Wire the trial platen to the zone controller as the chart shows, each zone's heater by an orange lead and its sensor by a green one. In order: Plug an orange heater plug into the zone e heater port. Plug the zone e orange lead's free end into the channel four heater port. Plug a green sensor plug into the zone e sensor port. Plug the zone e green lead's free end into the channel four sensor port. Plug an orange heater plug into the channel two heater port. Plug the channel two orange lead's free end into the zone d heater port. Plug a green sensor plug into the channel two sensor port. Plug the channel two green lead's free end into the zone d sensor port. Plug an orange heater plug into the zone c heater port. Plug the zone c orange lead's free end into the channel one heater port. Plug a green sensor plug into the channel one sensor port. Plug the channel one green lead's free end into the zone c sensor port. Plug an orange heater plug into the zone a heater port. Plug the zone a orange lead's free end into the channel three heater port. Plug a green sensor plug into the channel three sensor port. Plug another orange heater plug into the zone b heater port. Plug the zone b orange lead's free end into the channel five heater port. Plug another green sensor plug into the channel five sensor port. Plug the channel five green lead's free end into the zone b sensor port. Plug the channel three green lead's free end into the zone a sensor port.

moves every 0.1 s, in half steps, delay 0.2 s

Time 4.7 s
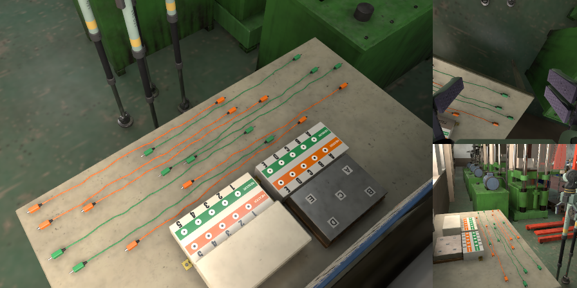C559 R533682532500600500548500588120e516660611

hold
B501498497
B505493490
B510485481
B514478472
B518471463
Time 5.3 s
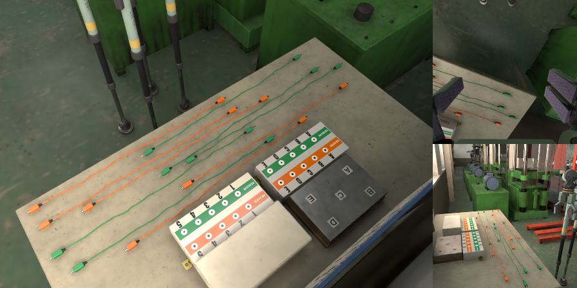C559 R532682527500600500550500587120e516660609

B521466455
B523462451
B524459448
B525457445
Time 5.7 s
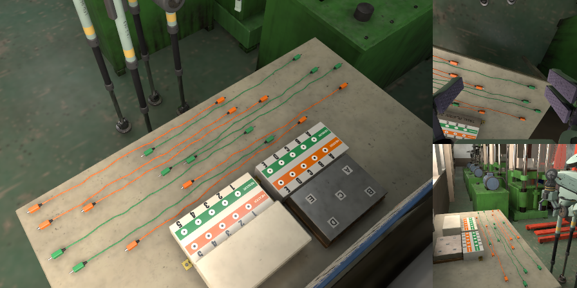C559 R526682498500600500559500581120e519660584

B524458446
B524460448
B522464453
B519469458
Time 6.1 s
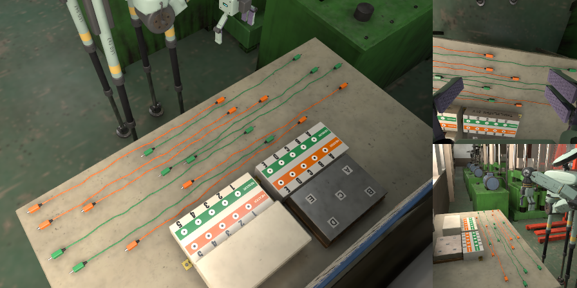C559 R511682459500600500571500570120e518659545

B515474466
B512481475
B508487483
hold
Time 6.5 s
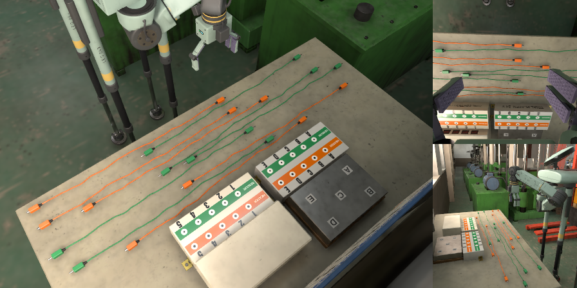C559 R497682434500600500579500561120e513659516

hold
hold
hold
hold
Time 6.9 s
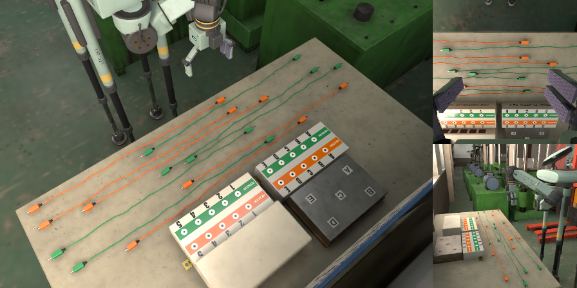C559 R494682430500600500580500560120e512659509

hold
hold
hold
hold
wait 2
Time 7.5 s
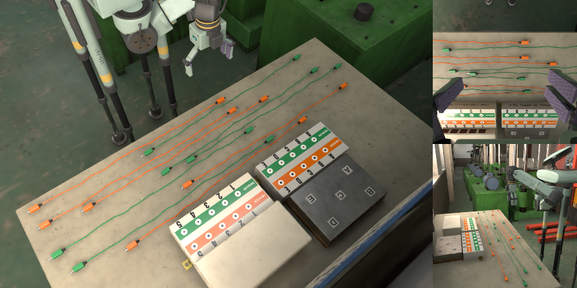C559 R494682429500600500580500560120e512660509

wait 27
R504502499500498500460
R512504499500494500460
R522506500499488498460
R532508500501482497460
R545512499499474496460
R553516496498468494460
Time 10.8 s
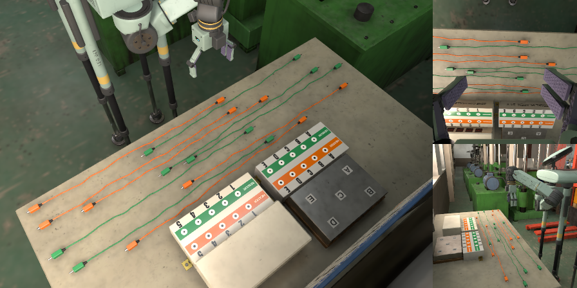C559 R497683429500600500577500563108e512660510

R558518497498466494460
R558518497499468496460
R561522497499466496460e494494509
R561524497500466493464
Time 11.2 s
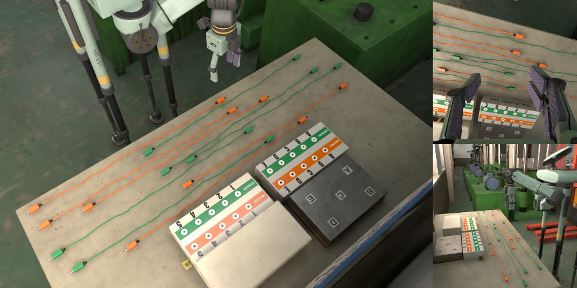C559 R507686429504600500562498578071e511660512

R561524497500466493500
R561526497498468494500
R561528497498468494500
R561530497498466494500
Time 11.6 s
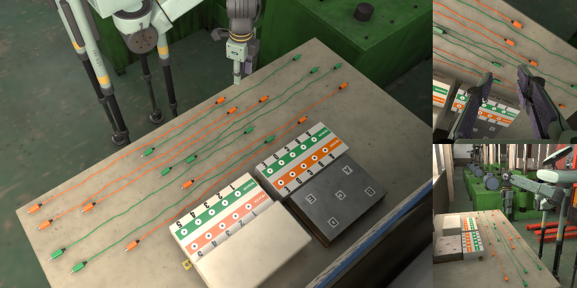C559 R520691428507600501541496591035e510659513

R561532497498466494500
R560534496498466494500
R559536499500466493500
R559536499500468493500
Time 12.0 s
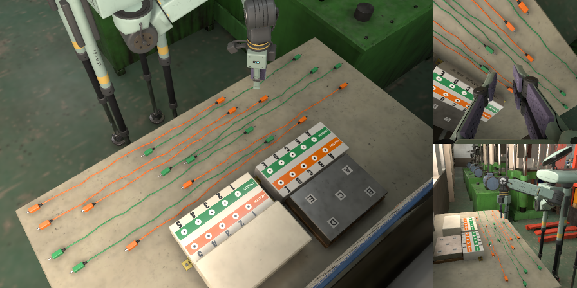C559 R533697428510599502517496598026e511660512

R559538499498468494500
R558540497498466494500
R561544497498466494500
R562546499498466494500
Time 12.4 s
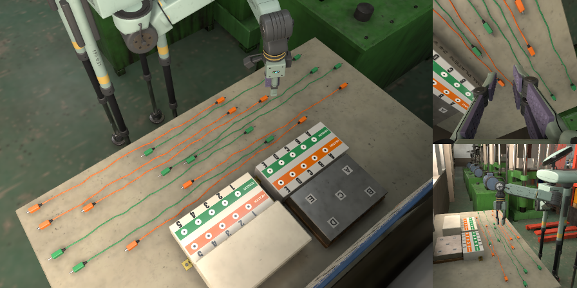C559 R546705427513599505492496600026e513662509

R562548499498466494500
R560548496500468493500
R560550496500468493500
R558548497498468494500
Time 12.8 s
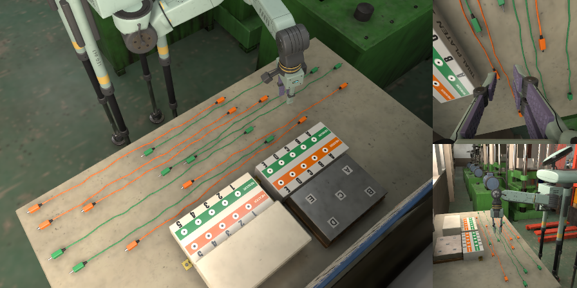C559 R559715427515599508467497594026e516666505

R548542499498472494500
R536534500499478496500
R523524499499486496500
R513514498499492498500
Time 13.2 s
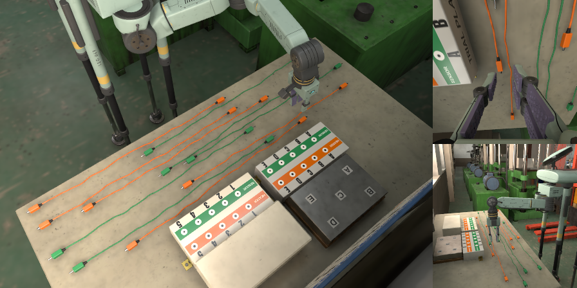C559 R571725427516598511447499585026e519670499

R504508499499496498500
hold
R500500500
hold
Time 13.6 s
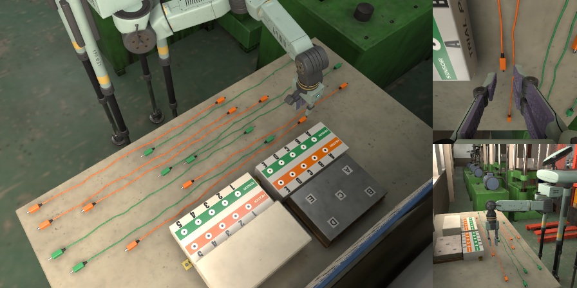C559 R575728427517598512440500580026e520672498

R500500500500500500495
R500504500
R502510499
R503518498500498500500
R506526498500496500500
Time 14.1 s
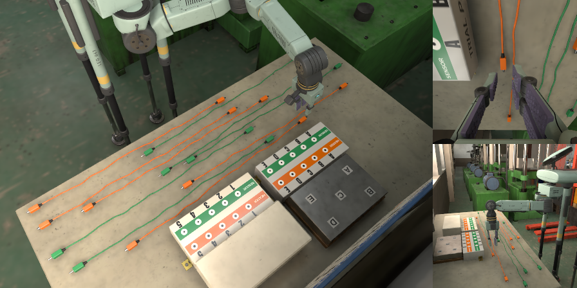C559 R575729427517598512440500580021e520672498

R506534498500496500500
R504540499500496500500
R504542499500496500500
R504540499
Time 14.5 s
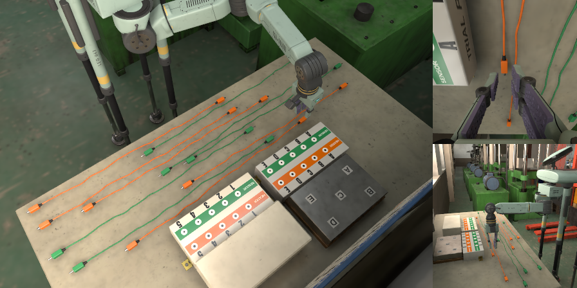C559 R576734426517598513438500579021e521675497

R504538499
R502534499
R500522500
R500512500
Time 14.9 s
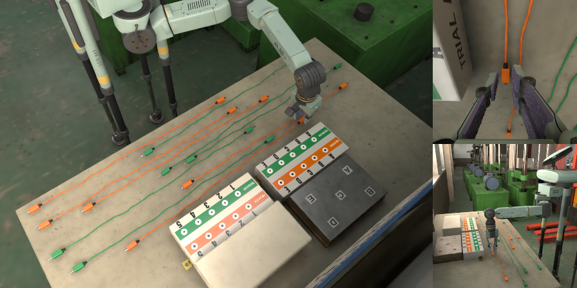C559 R577743426516598513437500578021e522679497

R500506500
hold
hold
hold
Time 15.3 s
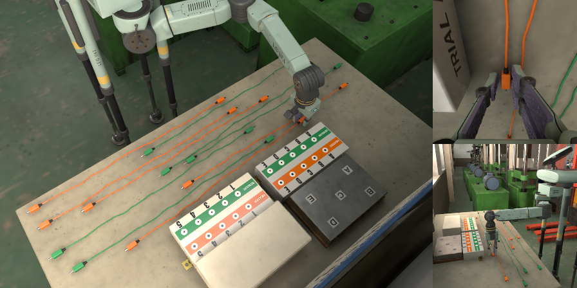C559 R577745426516598513437500578021e522681497

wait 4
R499500498
R499498498
R497498499
R497498499
hold
hold
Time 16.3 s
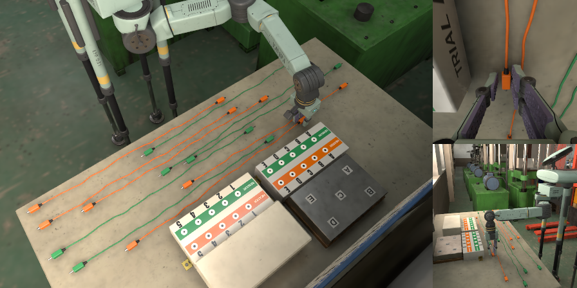C559 R576745426516598513437500578021e522680497

hold
R498500501500500500479
hold
R500500500
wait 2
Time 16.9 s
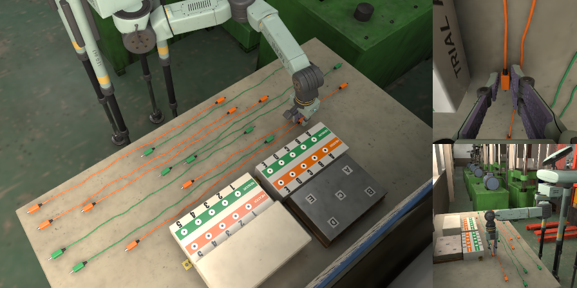C559 R576745426516598513437500578016e522680497

hold
hold
hold
hold
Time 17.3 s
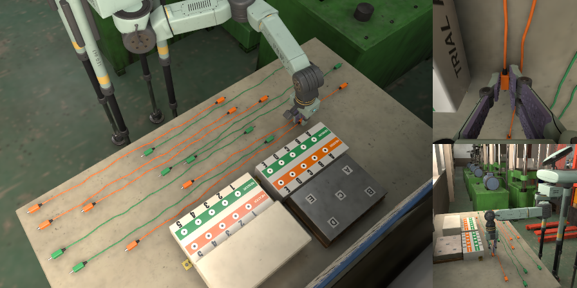C559 R576745426516598513437500578013e522680497

hold
R500492500
R500482500
R499462498
R497446499
R496432498
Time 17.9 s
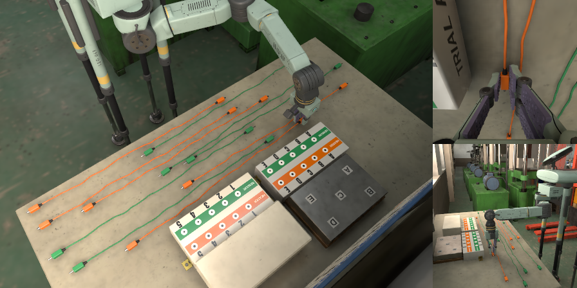C559 R576744426516598513437500578013e522679497

R496424498
R492420496
R492422496
R491428494
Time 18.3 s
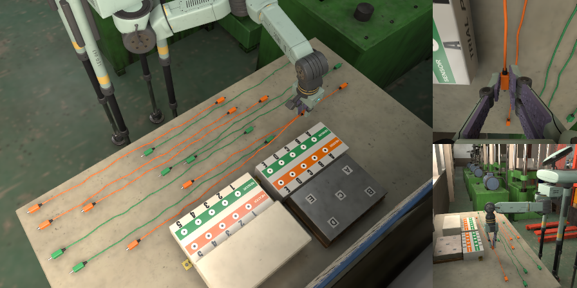C559 R575730425517598513437500578013e520673496

R493442493
R496460493
R496476498
R497488499
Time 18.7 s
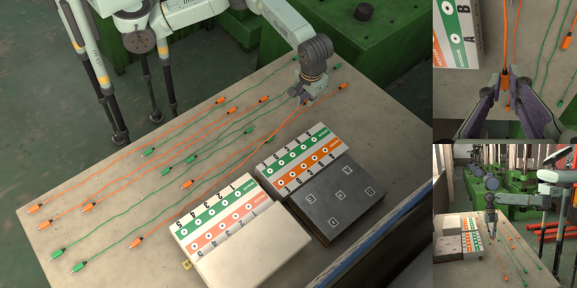C559 R573715424516598513437500578013e518666494

hold
hold
hold
Re503510498
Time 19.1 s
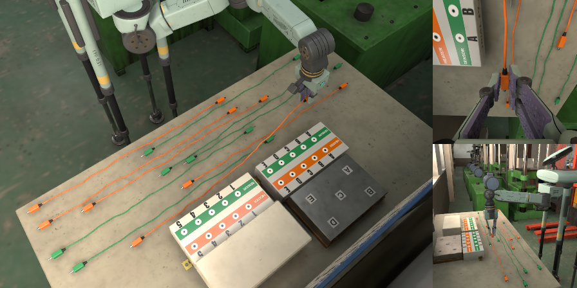C559 R573711424516598513437500578013e518664493

Re509522499
Re512532499
R501500497e511530498
R496504491497502502500e506514498
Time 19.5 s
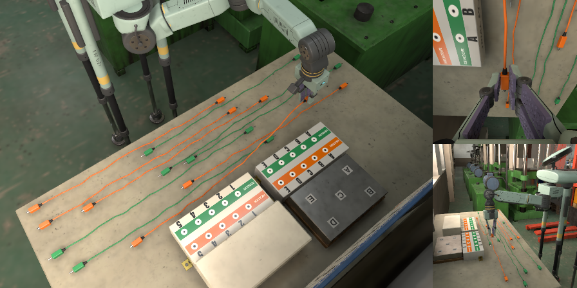C559 R573711424516598513437500578013e518666493

R493510478492504503500e503504501
R486514461485508503500e502510503
R478520445477510506500
R469522429471512507500
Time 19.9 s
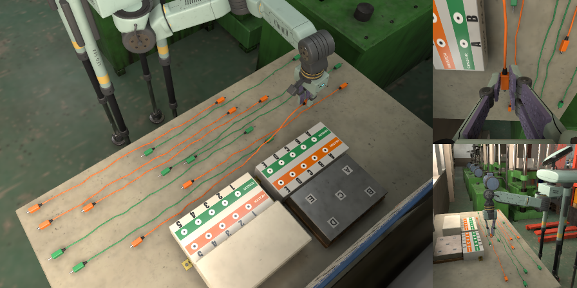C559 R572713421515598509439502579013e520670493

R464522418468512510500
R457518415463512510500
R452514419463510510500
R448510419463510513500
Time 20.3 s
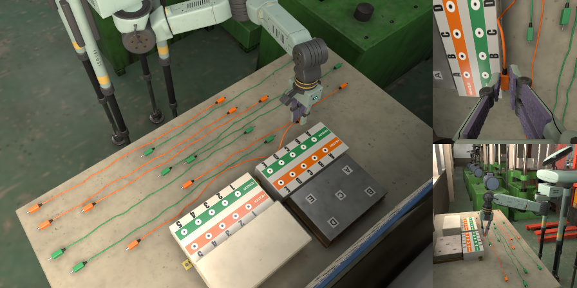C559 R565717405509599487445516582013e522676493

R447506418463508513500
R449500424463506513500
R449490428464504515500
R449484431464502515500
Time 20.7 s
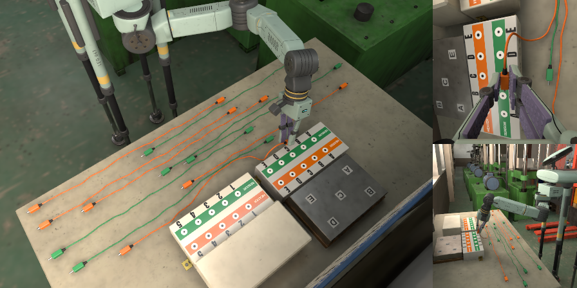C559 R554719387500592461448533579013e523686493

R449480431465500516500
R451478431463498517500
R455476436463496517500
R458472441463494517500
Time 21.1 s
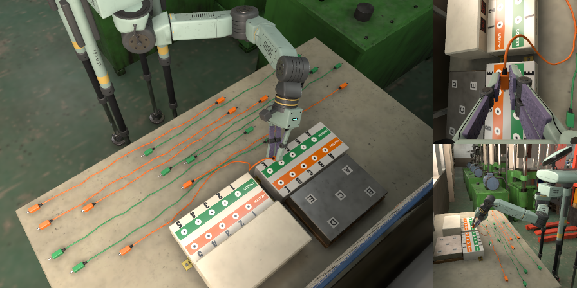C559 R543715373490579439444546569013e524696492

R463468448466492518500
R467466455467490520500
R471466457467488520500
R477468462470488520500
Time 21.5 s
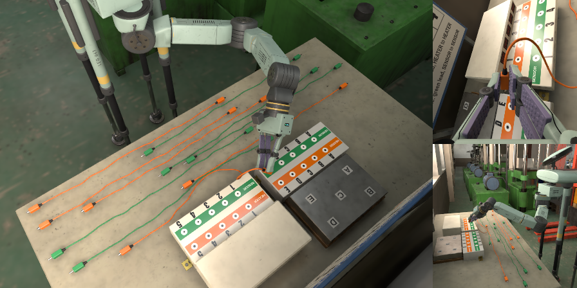C559 R535709361484559421435554553013e524706490

R482466466470486520500
R491466472472482519500
R493468476473480521500
R498470479476480521500e491540497
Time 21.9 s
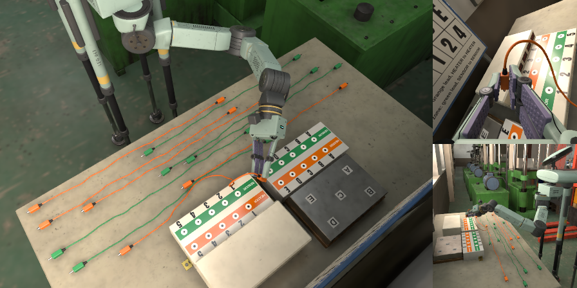C559 R530702353486539409423553535013e523714490

R503474483477478523500e489542495
R509478489480476523500e490536500
R513484494481474522500
R519490499483472521500
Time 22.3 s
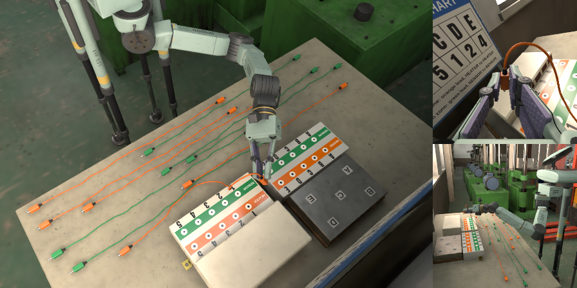C559 R530696349496521402411543513013e521722489

R522498504486472522500
R527502508488470522500
R528510513490470521500
R528520517492468520500
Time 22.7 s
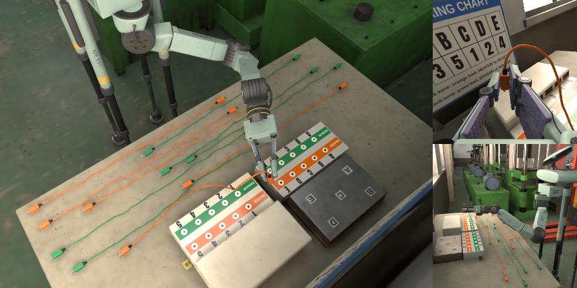C559 R534694349513510401405529490013e518730489

R529532521495468521500
R528544527497468521500
R527556533500466522500
R526568535502466521500
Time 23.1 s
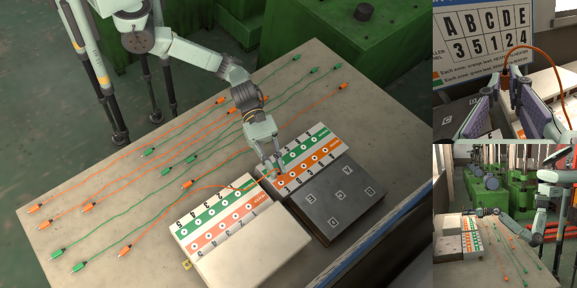C559 R540699353533509406406513468013e512743485

R502506499501500502500
hold
hold
hold
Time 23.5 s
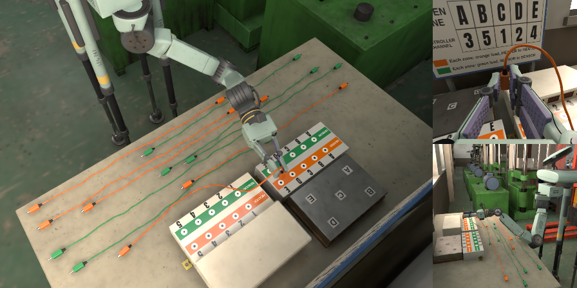C559 R542702355539510409408509461013e508749484

hold
R502502499500500500500
Re507490507
R501502497e512482514
R500498500e513478515
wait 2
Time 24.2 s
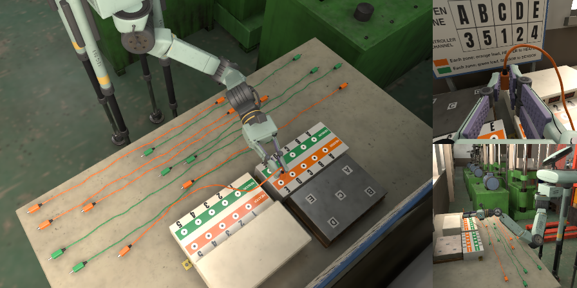C559 R542702355540510409408509461013e509747485

hold
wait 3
R493500497500502500500
R487498495500506500500
R480498492500510500500
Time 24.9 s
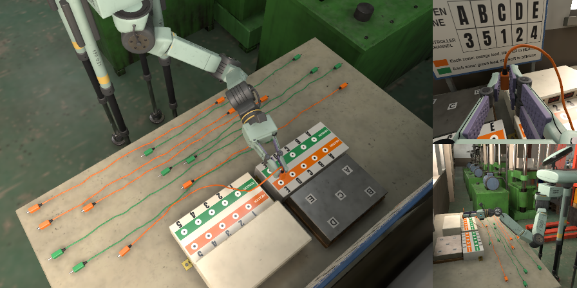C559 R542702355539510409408509461013e510746486

R476498490501514502500
R469498490501518502500
R463496489500520500500
R458494487501522502500
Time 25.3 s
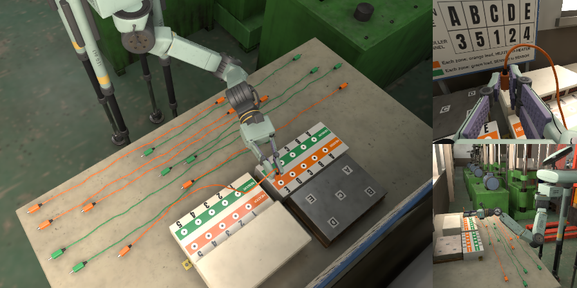C559 R538701354533510406406509468013e511744487

R453492488501524502500e511480505
R448492491501526502500
R445490494501528502500
R443488495501530502500e519460514
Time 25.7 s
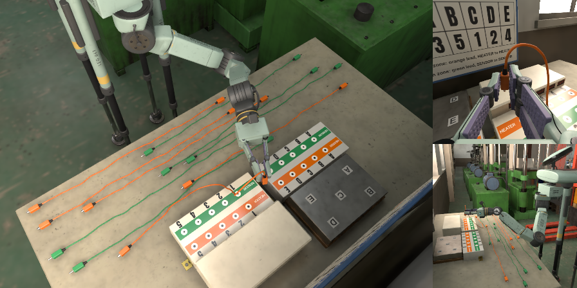C559 R530700351518511402402508483013e513740488

R446486498501530502500e521450517
R445484501501528502500e522442519
R445480504501528502500e522434519
R451476506504526502500e522426519
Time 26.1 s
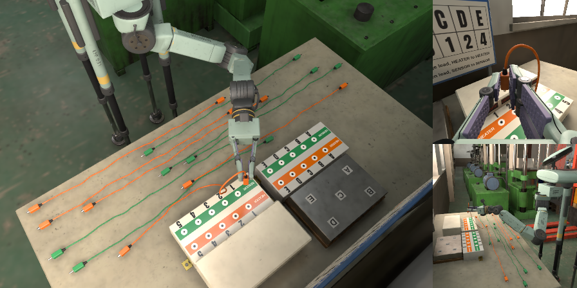C559 R518698350498512401400507503013e517733491

R458472509504522502500e521414520
R465472509503520501500e517404525
R475472510501514502500e511400524
R487472509501510502500e504396524
